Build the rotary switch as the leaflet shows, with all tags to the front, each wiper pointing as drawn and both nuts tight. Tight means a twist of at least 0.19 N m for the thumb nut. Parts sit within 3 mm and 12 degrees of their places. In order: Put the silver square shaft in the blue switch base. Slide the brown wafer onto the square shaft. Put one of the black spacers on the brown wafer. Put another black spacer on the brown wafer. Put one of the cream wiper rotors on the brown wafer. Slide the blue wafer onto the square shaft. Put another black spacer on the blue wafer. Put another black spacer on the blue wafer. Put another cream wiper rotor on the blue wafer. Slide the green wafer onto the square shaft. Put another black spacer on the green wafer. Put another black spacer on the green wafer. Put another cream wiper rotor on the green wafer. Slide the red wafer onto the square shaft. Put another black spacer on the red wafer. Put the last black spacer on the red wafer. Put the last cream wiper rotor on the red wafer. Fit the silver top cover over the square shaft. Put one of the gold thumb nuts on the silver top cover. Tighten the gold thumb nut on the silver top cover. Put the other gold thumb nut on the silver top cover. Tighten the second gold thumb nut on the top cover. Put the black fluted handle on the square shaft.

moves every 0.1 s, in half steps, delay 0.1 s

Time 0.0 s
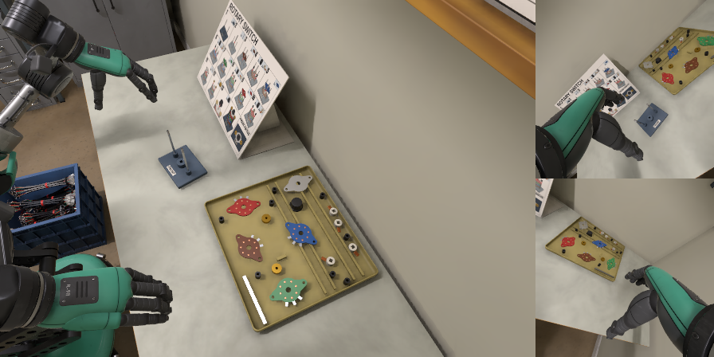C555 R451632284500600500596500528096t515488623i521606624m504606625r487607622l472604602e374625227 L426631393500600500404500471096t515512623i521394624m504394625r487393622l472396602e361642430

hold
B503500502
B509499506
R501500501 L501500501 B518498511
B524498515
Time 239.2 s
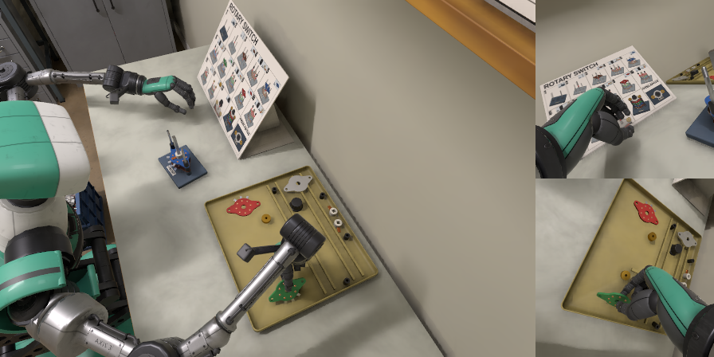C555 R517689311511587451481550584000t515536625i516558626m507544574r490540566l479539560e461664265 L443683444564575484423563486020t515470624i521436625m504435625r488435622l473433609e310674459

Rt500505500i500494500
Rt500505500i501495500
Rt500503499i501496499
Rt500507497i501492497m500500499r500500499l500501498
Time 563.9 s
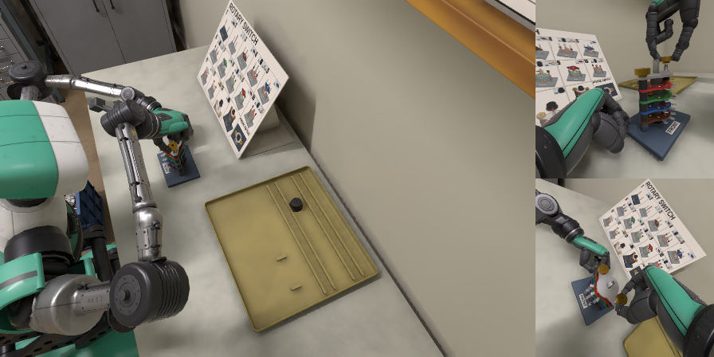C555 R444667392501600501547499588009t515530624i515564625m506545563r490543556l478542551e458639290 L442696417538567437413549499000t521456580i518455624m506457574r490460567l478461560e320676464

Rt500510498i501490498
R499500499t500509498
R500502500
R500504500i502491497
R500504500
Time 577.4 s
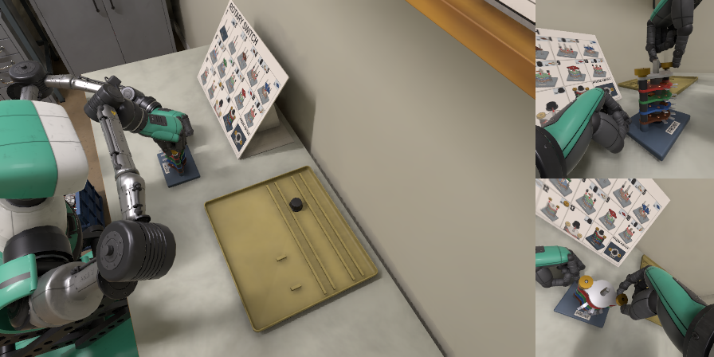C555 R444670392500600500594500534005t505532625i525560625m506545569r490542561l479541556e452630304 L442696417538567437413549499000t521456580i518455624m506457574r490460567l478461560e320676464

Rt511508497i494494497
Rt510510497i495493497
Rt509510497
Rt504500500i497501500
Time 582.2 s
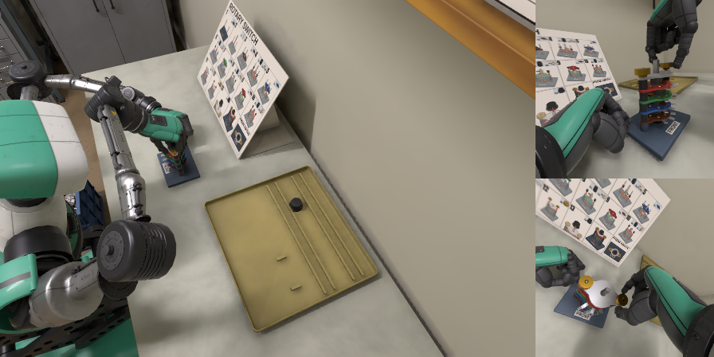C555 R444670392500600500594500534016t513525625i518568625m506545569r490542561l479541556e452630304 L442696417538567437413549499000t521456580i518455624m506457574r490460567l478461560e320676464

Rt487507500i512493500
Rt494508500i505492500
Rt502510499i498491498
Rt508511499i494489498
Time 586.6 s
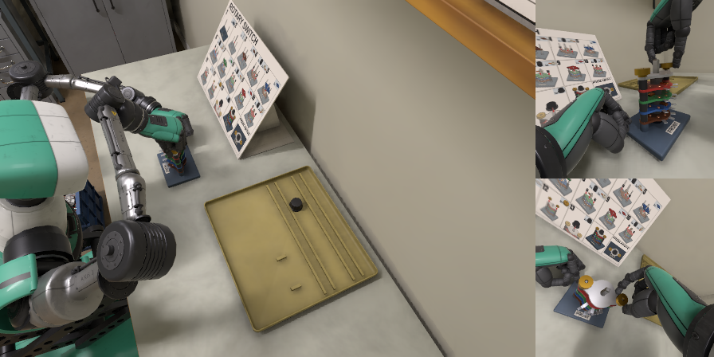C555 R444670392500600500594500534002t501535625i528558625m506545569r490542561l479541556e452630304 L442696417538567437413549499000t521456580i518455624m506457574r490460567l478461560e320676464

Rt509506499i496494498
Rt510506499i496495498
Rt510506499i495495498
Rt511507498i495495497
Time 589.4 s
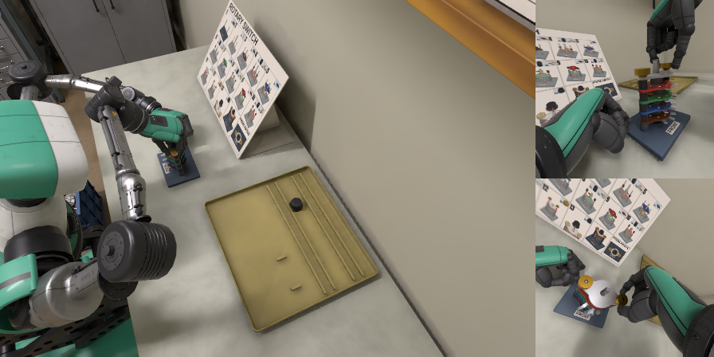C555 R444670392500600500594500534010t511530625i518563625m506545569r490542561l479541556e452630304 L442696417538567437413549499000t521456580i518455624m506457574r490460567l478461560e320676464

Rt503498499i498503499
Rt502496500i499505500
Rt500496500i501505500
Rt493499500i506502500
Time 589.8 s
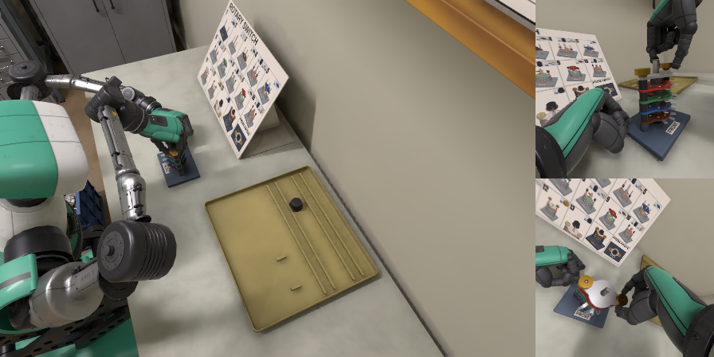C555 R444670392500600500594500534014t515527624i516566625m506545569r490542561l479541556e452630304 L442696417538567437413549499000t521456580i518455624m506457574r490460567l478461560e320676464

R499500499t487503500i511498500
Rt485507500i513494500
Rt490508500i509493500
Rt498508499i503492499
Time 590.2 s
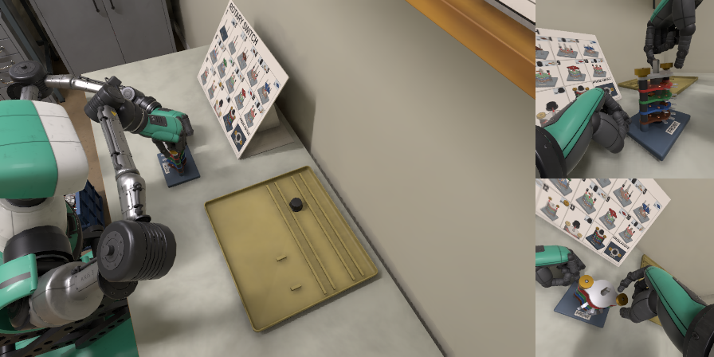C555 R444670392500600500594500534010t501529625i528564625m506545569r490542561l479541556e452630304 L442696417538567437413549499000t521456580i518455624m506457574r490460567l478461560e320676464

Rt506510499i497490498
Rt508510499i494489498
Rt509506500i495493498
Ri496494498
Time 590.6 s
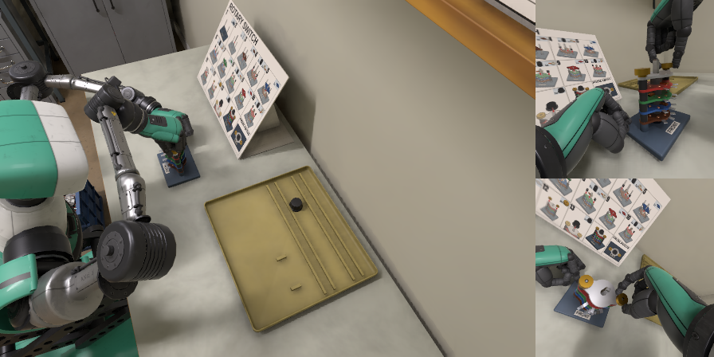C555 R444670392500600500594500534001t502535624i528557625m506545569r490542561l479541556e452630304 L442696417538567437413549499000t521456580i518455624m506457574r490460567l478461560e320676464

R500500500t509506499i495495497
Rt510506498
Rt511506498i494495497
Rt511507498i494494498
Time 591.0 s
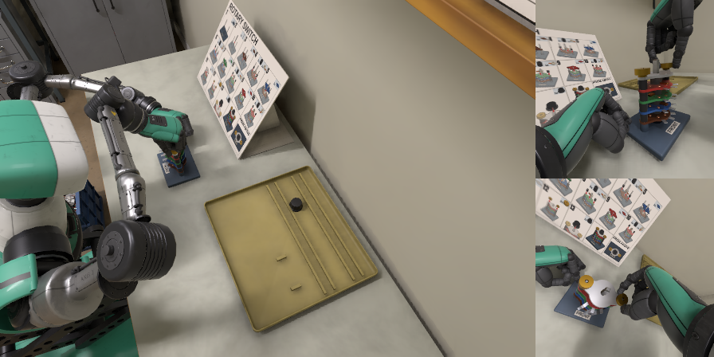C555 R444670392500600500594500534006t505532624i524560625m506545569r490542561l479541556e452630304 L442696417538567437413549499000t521456580i518455624m506457574r490460567l478461560e320676464

Rt511508498i494493498
Rt510509497i495492497
Rt509510497
Rt504499500i498502500
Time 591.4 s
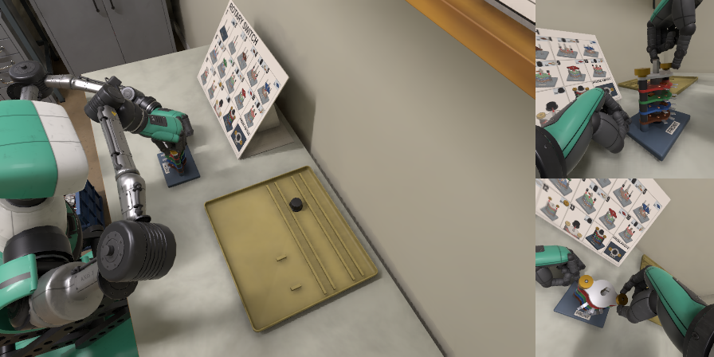C555 R444670392500600500594500534010t512529625i517563625m506545569r490542561l479541556e452630304 L442696417538567437413549499000t521456580i518455624m506457574r490460567l478461560e320676464

Rt502497500i499505500
Rt501496500i500505500
Rt496498500i504503500
Rt490501500i510499500
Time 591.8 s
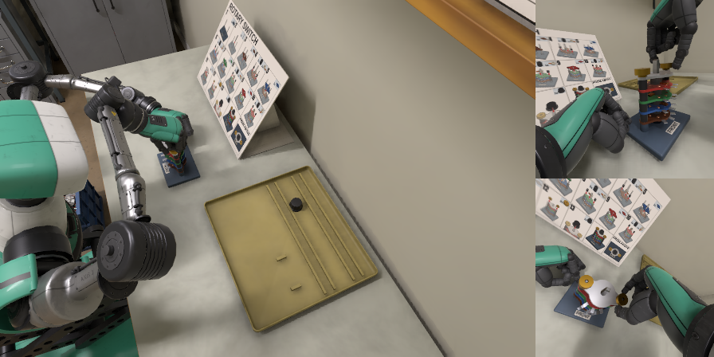C555 R444670392500600500594500534016t514526625i516568625m506545569r490542561l479541556e452630304 L442696417538567437413549499000t521456580i518455624m506457574r490460567l478461560e320676464

Rt485505500i513495500
Rt487507500i512493500
Rt494508499i505493499
Rt503510499i498491498
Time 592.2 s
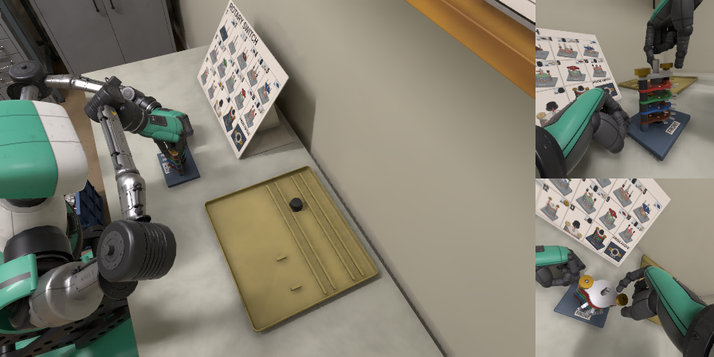C555 R444670392500600500594500534009t499530625i530563625m506545569r490542561l479541556e452630304 L442696417538567437413549499000t521456580i518455624m506457574r490460567l478461560e320676464

Rt508511499i494489498
Rt510507500i495492499
hold
Rt509505499i496494497
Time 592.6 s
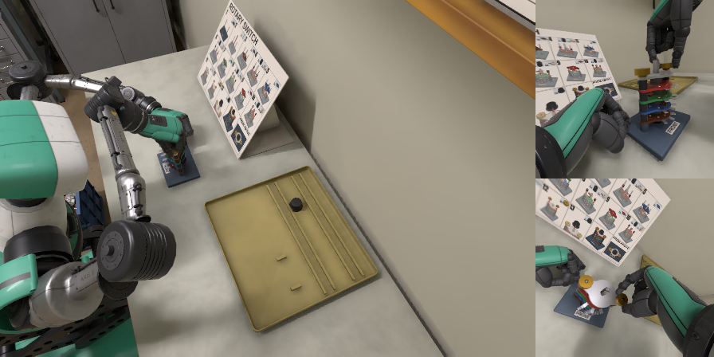C555 R444670392500600500594500534001t502535625i527558625m506545569r490542561l479541556e452630304 L442696417538567437413549499000t521456580i518455624m506457574r490460567l478461560e320676464

Rt510505499i495494497
Rt511505498i494495497
Rt511506498i494494497
Rt511507498i494493497
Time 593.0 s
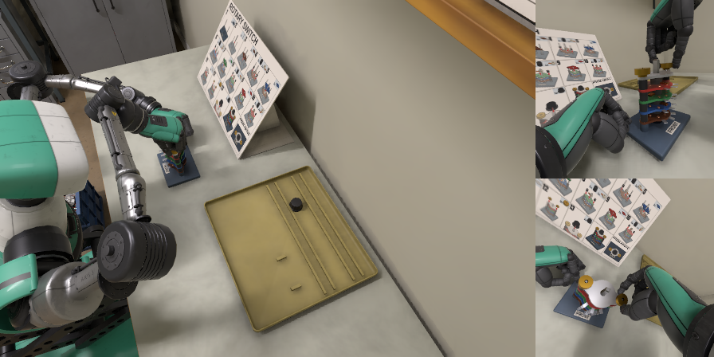C555 R444670392500600500594500534006t506532625i523561625m506545569r490542561l479541556e452630304 L442696417538567437413549499000t521456580i518455624m506457574r490460567l478461560e320676464

Rt511508497i495492497
Ri496492497
Rt505499500i497501500
Rt503497500i499503500
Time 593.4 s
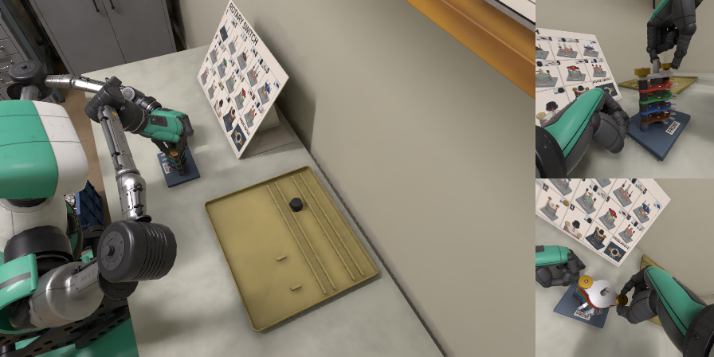C555 R444670392500600500594500534010t513530624i516564625m506545569r490542561l479541556e452630304 L442696417538567437413549499000t521456580i518455624m506457574r490460567l478461560e320676464

Rt501495500i499505500
Rt498497500i502503500
Rt492499500i507501500
Rt487504500i512497500
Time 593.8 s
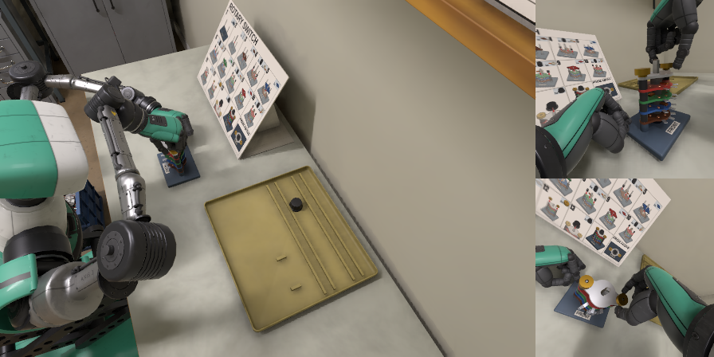C555 R444670392500600500594500534016t514525625i516568625m506545569r490542561l479541556e452630304 L442696417538567437413549499000t521456580i518455624m506457574r490460567l478461560e320676464

Rt486507500i513493500
Rt492508500i509493500
Rt500509500i502491499
Rt507511499i496490498
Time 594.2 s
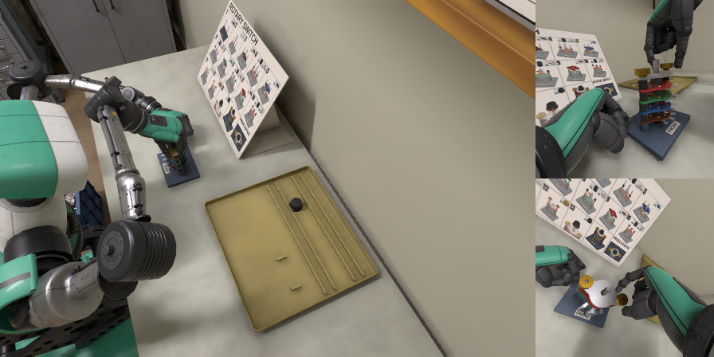C555 R444670392500600500594500534004t500533625i531560625m506545569r490542561l479541556e452630304 L442696417538567437413549499000t521456580i518455624m506457574r490460567l478461560e320676464

Rt508510499i493490497
Rt508506499i495494498
Rt509505499i496495498
Ri496495498
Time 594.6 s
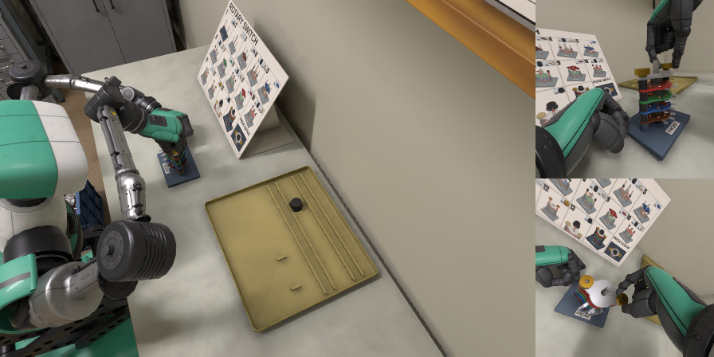C555 R444670392500600500594500534002t503534625i527558625m506545569r490542561l479541556e452630304 L442696417538567437413549499000t521456580i518455624m506457574r490460567l478461560e320676464

Rt510506499i495495498
Rt510507498i494495497
Rt511507498i494494497
Rt511508497i495493497
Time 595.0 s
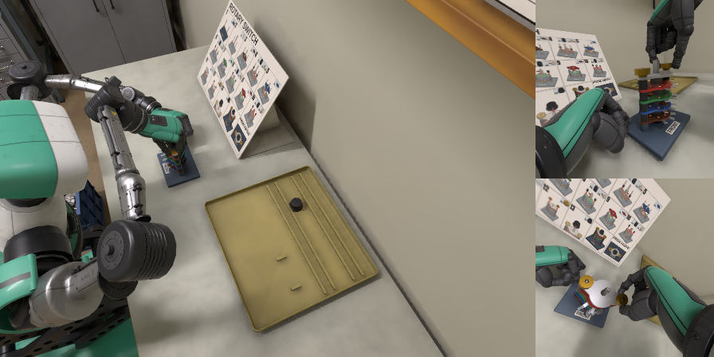C555 R444670392500600500594500534007t507531625i522561625m506545569r490542561l479541556e452630304 L442696417538567437413549499000t521456580i518455624m506457574r490460567l478461560e320676464

Rt510510497i496492497
Ri497492498
Rt503499500i497503500
Rt501496500i498505500
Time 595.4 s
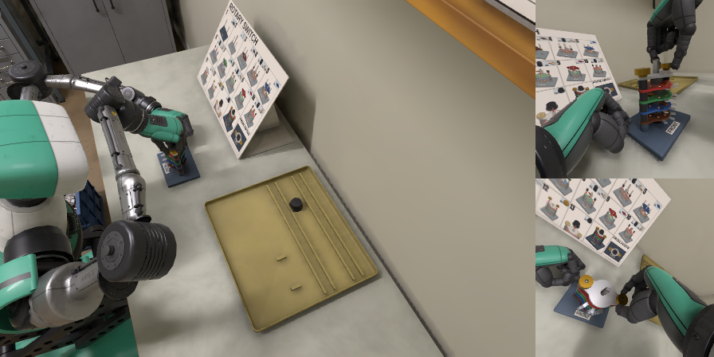C555 R444670392500600500594500534010t515529625i516563625m506545569r490542561l479541556e452630304 L442696417538567437413549499000t521456580i518455624m506457574r490460567l478461560e320676464

Ri500505500
R500500500t495498500i505503500
Rt489502500i511499500
Rt485506500i514494500
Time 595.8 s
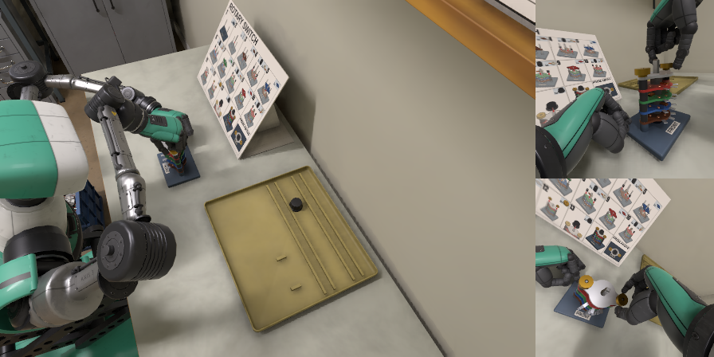C555 R444670392500600500594500534016t510526625i520568625m506545569r490542561l479541556e452630304 L442696417538567437413549499000t521456580i518455624m506457574r490460567l478461560e320676464

Rt489508500i511492500
Rt496509499i504492499
Rt504510499i497491498
Rt508511498i494490497
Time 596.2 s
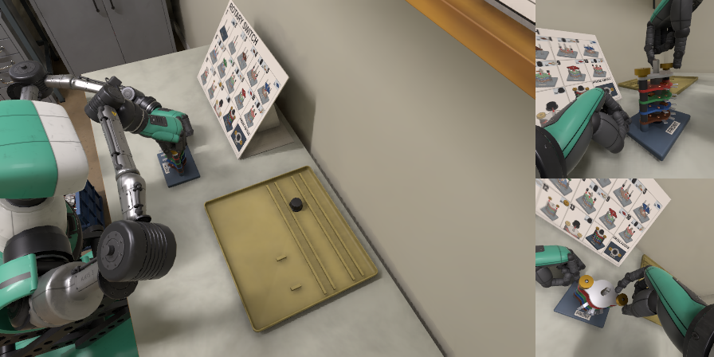C555 R444670392500600500594500534004t500534625i530560625m506545569r490542561l479541556e452630304 L442696417538567437413549499000t521456580i518455624m506457574r490460567l478461560e320676464

Rt509507500
Ri496494499
Rt510505499i496495498
Rt510506499i494495498
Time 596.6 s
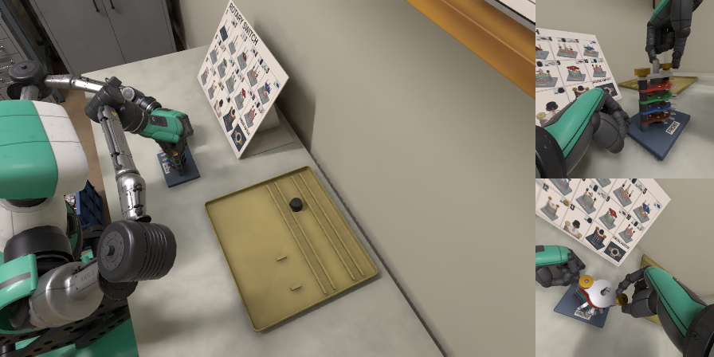C555 R444670392500600500594500534002t502534625i527558625m506545569r490542561l479541556e452630304 L442696417538567437413549499000t521456580i518455624m506457574r490460567l478461560e320676464

Rt511506498i494495497
Rt511507498i494494497
Rt511508497i495493497
Rt510509497i495492497
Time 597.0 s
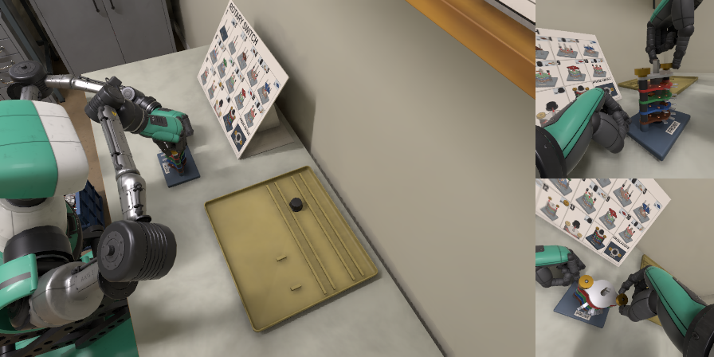C555 R444670392500600500594500534008t508531625i521562625m506545569r490542561l479541556e452630304 L442696417538567437413549499000t521456580i518455624m506457574r490460567l478461560e320676464

Rt509510497
Rt505499500i497501500
Rt503497500i499504500
Rt502496500i500505500
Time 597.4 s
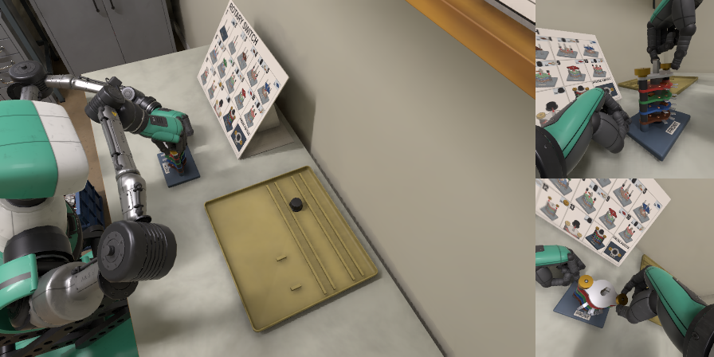C555 R444670392500600500594500534011t514529625i515564625m506545569r490542561l479541556e452630304 L442696417538567437413549499000t521456580i518455624m506457574r490460567l478461560e320676464

Rt498497500i503503500
Rt491500500i508500500
Rt486504500i513496500
Rt486507500i513493500
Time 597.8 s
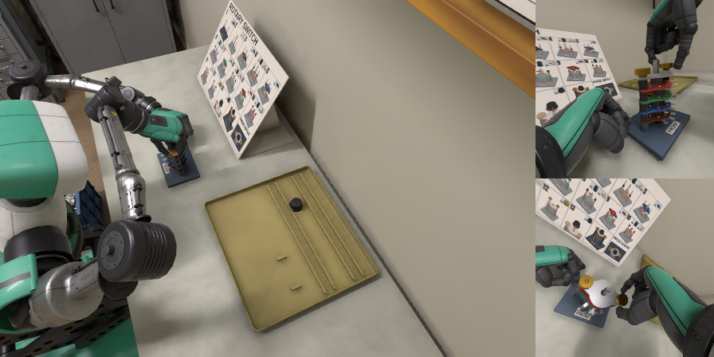C555 R444670392500600500594500534015t509526625i521567625m506545569r490542561l479541556e452630304 L442696417538567437413549499000t521456580i518455624m506457574r490460567l478461560e320676464

Rt493508500i507493500
Rt501510499i499491499
Rt508511499i495490498
Rt508510498i494490497
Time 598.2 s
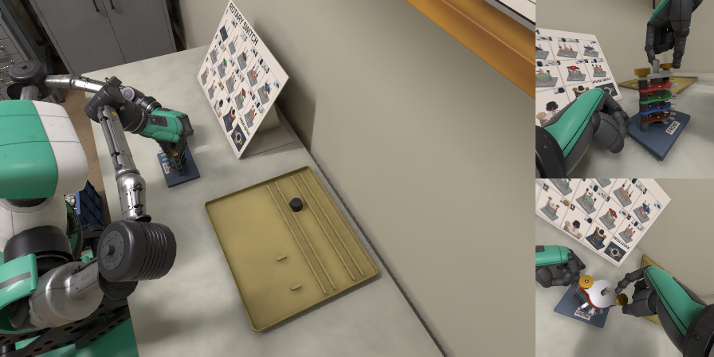C555 R444670392500600500594500534002t501535625i529558625m506545569r490542561l479541556e452630304 L442696417538567437413549499000t521456580i518455624m506457574r490460567l478461560e320676464

Rt509506500i496494498
Ri496494498
Rt510505499i495495497
Rt510506498i494495497
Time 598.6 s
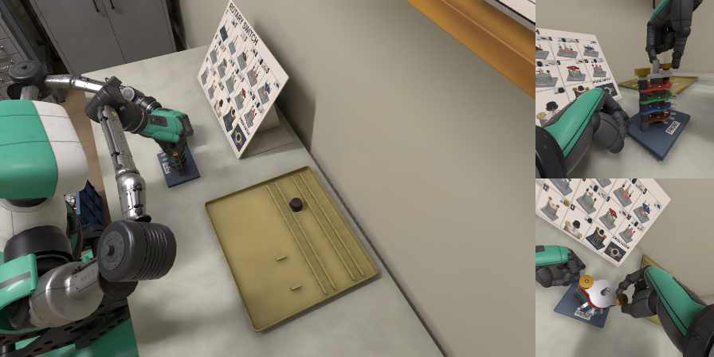C555 R444670392500600500594500534003t503534625i526559625m506545569r490542561l479541556e452630304 L442696417538567437413549499000t521456580i518455624m506457574r490460567l478461560e320676464

Rt511506497i494494497
Rt511507497i494493497
Rt511509497i495493497
Ri495492498
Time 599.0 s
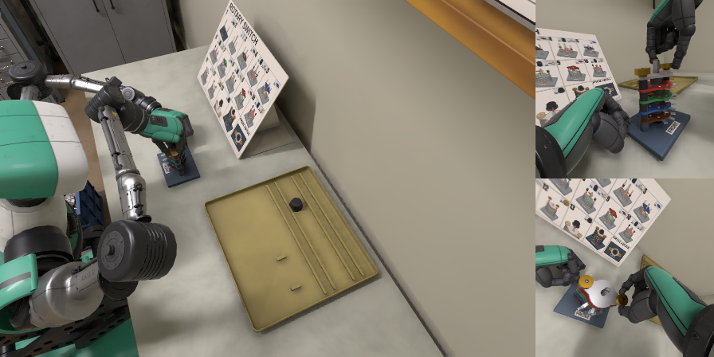C555 R444670392500600500594500534009t510530624i520562625m506545569r490542561l479541556e452630304 L442696417538567437413549499000t521456580i518455624m506457574r490460567l478461560e320676464

hold
Rt502498500i498503500
Rt501496500i500505500
Rt499496500i502505500
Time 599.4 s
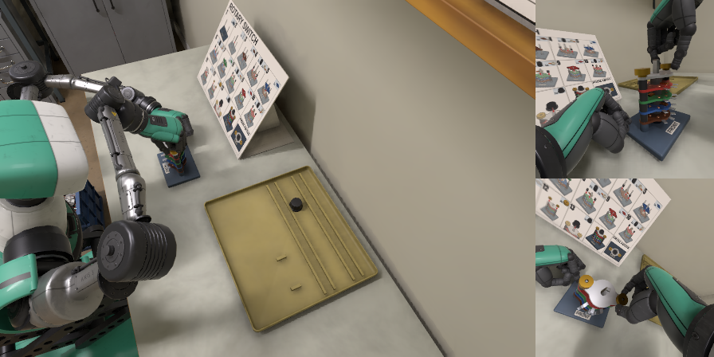C555 R444670392500600500594500534013t515527625i515566625m506545569r490542561l479541556e452630304 L442696417538567437413549499000t521456580i518455624m506457574r490460567l478461560e320676464

Rt493498500i506502500
Rt488502500i512498500
Rt485506500i513494500
Rt490508500i509493500
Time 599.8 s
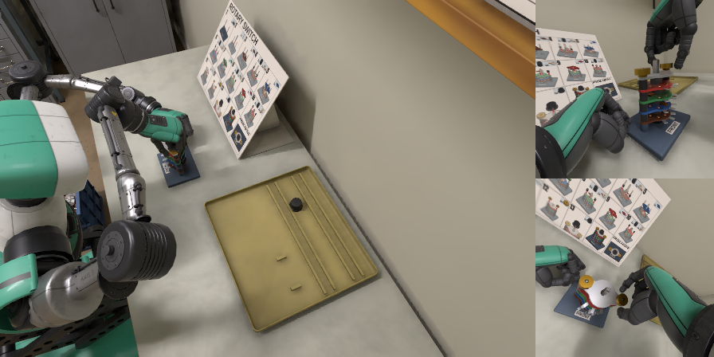C555 R444670392500600500594500534015t506526625i524567625m506545569r490542561l479541556e452630304 L442696417538567437413549499000t521456580i518455624m506457574r490460567l478461560e320676464

Rt498509500i502492499
Rt506511499i497490498
Rt509511498i495489497
Rt509507499i496493498
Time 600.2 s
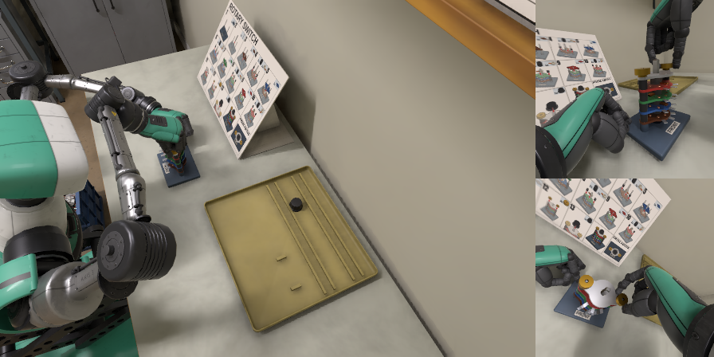C555 R444670392500600500594500534001t501535625i528557625m506545569r490542561l479541556e452630304 L442696417538567437413549499000t521456580i518455624m506457574r490460567l478461560e320676464

Ri496494498
Rt509505499i495495498
Rt510506499i495495498
Rt511506498i494495497
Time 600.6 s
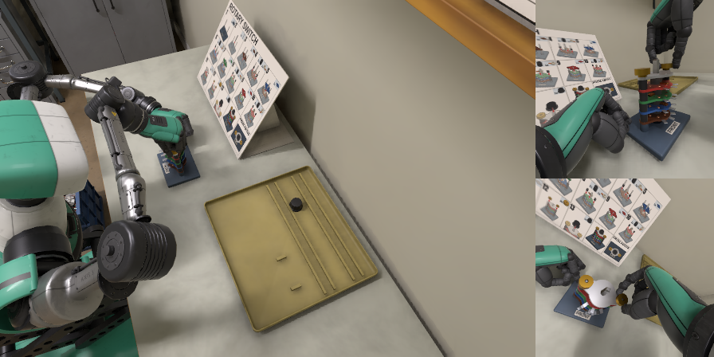C555 R444670392500600500594500534003t503533624i526559625m506545569r490542561l479541556e452630304 L442696417538567437413549499000t521456580i518455624m506457574r490460567l478461560e320676464

Rt511507498i494494497
Rt511508498i495494497
Rt510509498i496493498
Ri497492498
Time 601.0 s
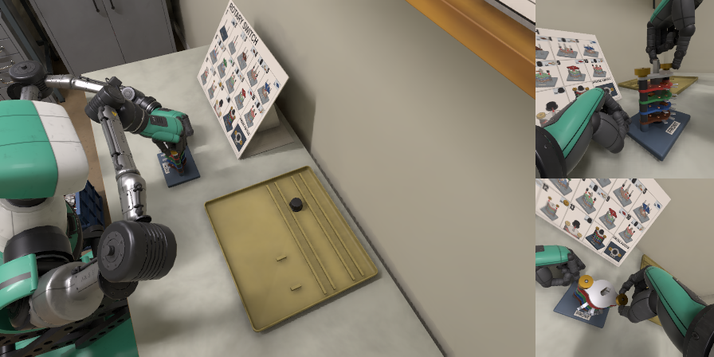C555 R444670392500600500594500534009t509530625i520562625m506545569r490542561l479541556e452630304 L442696417538567437413549499000t521456580i518455624m506457574r490460567l478461560e320676464

Rt503499500i498502500
Rt501496500i499504500
Rt500495500i501505500
Rt497498500i504503500
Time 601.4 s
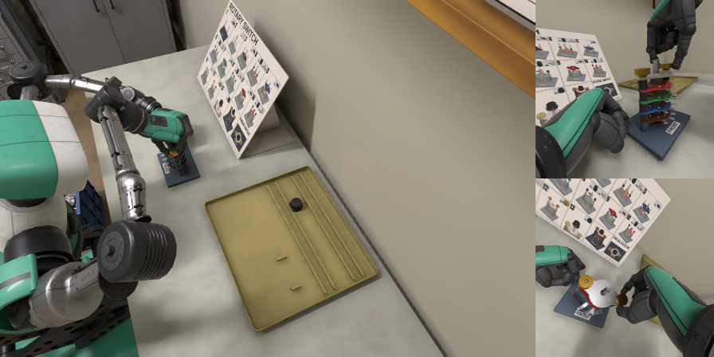C555 R444670392500600500594500534013t512527625i517566625m506545569r490542561l479541556e452630304 L442696417538567437413549499000t521456580i518455624m506457574r490460567l478461560e320676464

Rt492501500i509499500
Rt488505500i512495500
Rt489507500i511493500
Rt495508499i504493499
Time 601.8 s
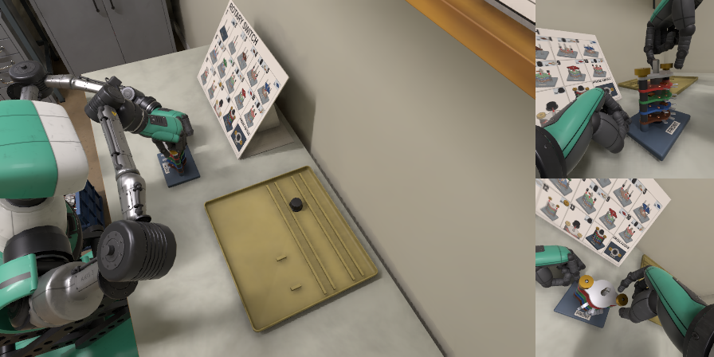C555 R444670392500600500594500534012t503528625i528565626m506545569r490542561l479541556e452630304 L442696417538567437413549499000t521456580i518455624m506457574r490460567l478461560e320676464

Rt503510499i498491498
Rt508511499i494490498
Rt510507500i495492498
R500500500
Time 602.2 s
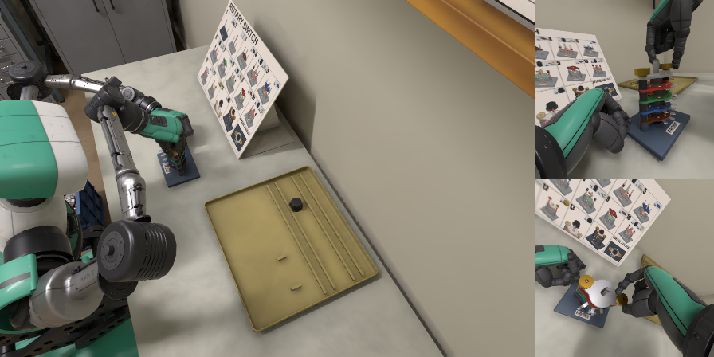C555 R444670392500600500594500534001t501535625i528558625m506545569r490542561l479541556e452630304 L442696417538567437413549499000t521456580i518455624m506457574r490460567l478461560e320676464

Ri496494498
Rt508506499
Rt508506499
Rt508506499i496494498
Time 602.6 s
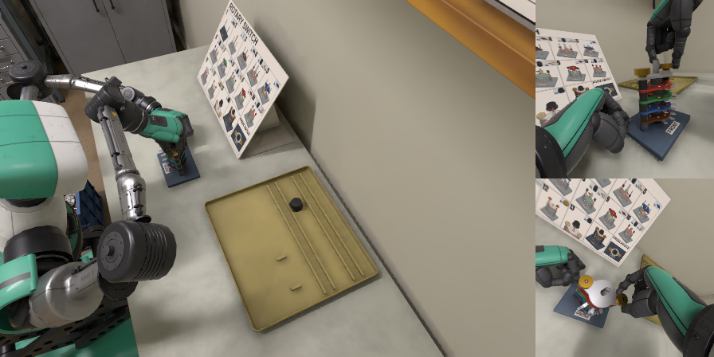C555 R444670392500600500594500534003t503534625i527559625m506545569r490542561l479541556e452630304 L442696417538567437413549499000t521456580i518455624m506457574r490460567l478461560e320676464

hold
Rt508507499i497494497
hold
Rt506509498i498492497
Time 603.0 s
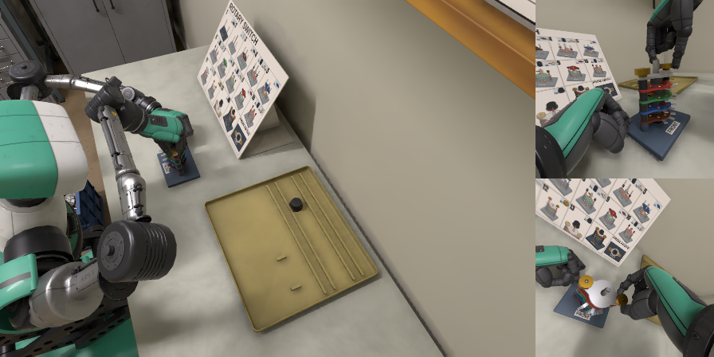C555 R444670392500600500594500534004t504533625i525560625m506545569r490542561l479541556e452630304 L442696417538567437413549499000t521456580i518455624m506457574r490460567l478461560e320676464

Rt503505499i499496498
Rt499499500i502502500
Rt498496500i503504500
Rt500495500i500505500
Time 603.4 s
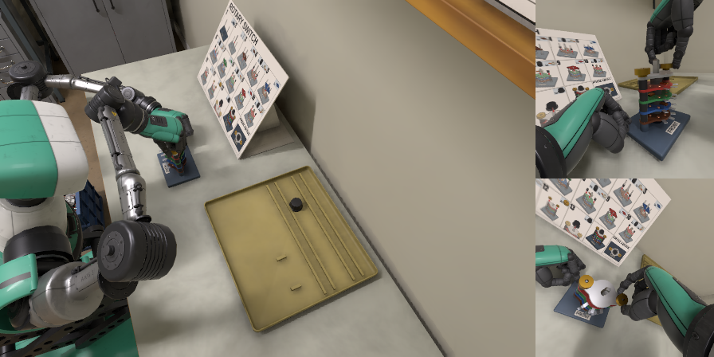C555 R444670392500600500594500534007t503532624i527562625m506545569r490542561l479541556e452630304 L442696417538567437413549499000t521456580i518455624m506457574r490460567l478461560e320676464

Rt505494500i496506500
Rt510495500i491505500
Rt511496500i490503500
Rt499501500i501499500
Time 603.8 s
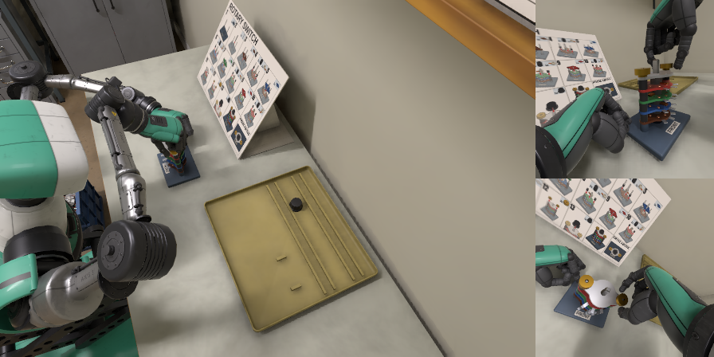C555 R444670392500600500594500534016t511526625i519568625m506545569r490542561l479541556e452630304 L442696417538567437413549499000t521456580i518455624m506457574r490460567l478461560e320676464

Rt502499500i498500500m500499504r500499503l500499501
Rt503499500i497500501m500499505r500498504l500498503
Rt505504500i494504501r500498504l500498504
Rt503507500i497497500
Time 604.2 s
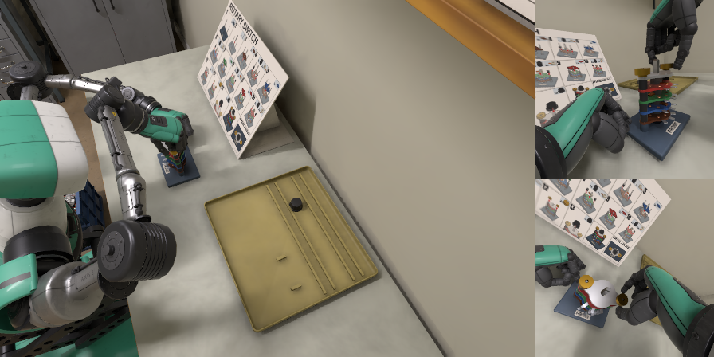C555 R444670392500600500594500534016t514525625i517569626m506543573r490541564l479539558e452630304 L442696417538567437413549499000t521456580i518455624m506457574r490460567l478461560e320676464

Rt501506500i500494500
Rt500501500i500493500
Ri500494500
Rt500505499i500496499
